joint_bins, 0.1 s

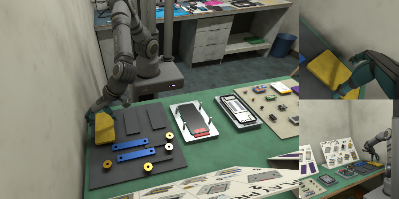R joints 56 27 43 100 -64 64 105, 455 -257 852, 0 -1 -100, -1 -100 1, 81, tips 12 -8 104, 18 86 105, 3 86 105. Torso joints 419. Base. Camera 921 -167 1337, -74 14 -66, 22 97 -4

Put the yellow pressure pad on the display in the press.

127 130 126 129 126 126 131 255 128 128 128 128 128 128 128 128 128 128 128 128 128
